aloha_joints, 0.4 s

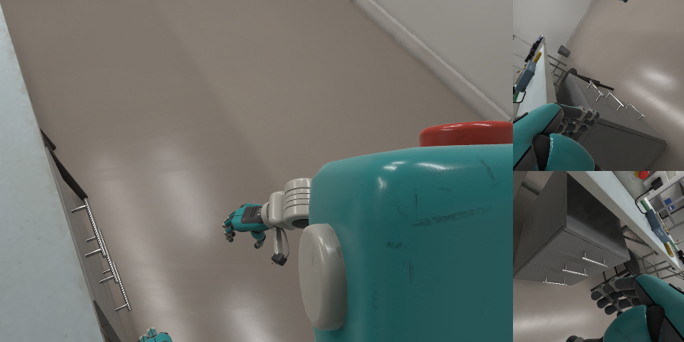R joints -40 41 24 136 34 -56 18, 227 -256 267, 0 0 -100, 100 0 0, 36, tips 10 8 82, 14 53 83, 3 54 83, -8 54 80, -19 56 72. L joints 26 18 -57 118 16 -76 19, 271 -40 258, 0 0 -100, -70 72 0, 63, tips 10 8 81, 14 -69 82, 3 -70 83, -8 -70 80, -19 -69 68. Torso joints 283. Camera 160 76 906, 11 -60 -79, -95 -29 8
[0.452, 0.315, -0.990, 2.062, 0.274, -1.332, 0.330, 1.00, 0.010, 0.008, 0.081, 0.014, -0.069, 0.082, 0.003, -0.070, 0.083, -0.008, -0.070, 0.080, -0.019, -0.069, 0.068, -0.704, 0.712, 0.414, 2.380, 0.588, -0.982, 0.319, 0.57, 0.010, 0.008, 0.082, 0.014, 0.053, 0.083, 0.003, 0.054, 0.083, -0.008, 0.054, 0.080, -0.019, 0.056, 0.072, 0.283]

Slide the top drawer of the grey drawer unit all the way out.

[0.437, 0.306, -0.977, 2.077, 0.245, -1.338, 0.312, 1.00, 0.010, 0.008, 0.081, 0.014, -0.069, 0.082, 0.003, -0.070, 0.083, -0.008, -0.070, 0.080, -0.019, -0.069, 0.068, -0.712, 0.688, 0.427, 2.386, 0.585, -0.959, 0.298, 0.56, 0.010, 0.007, 0.082, 0.014, 0.054, 0.083, 0.003, 0.054, 0.083, -0.008, 0.054, 0.080, -0.019, 0.056, 0.072, 0.239]
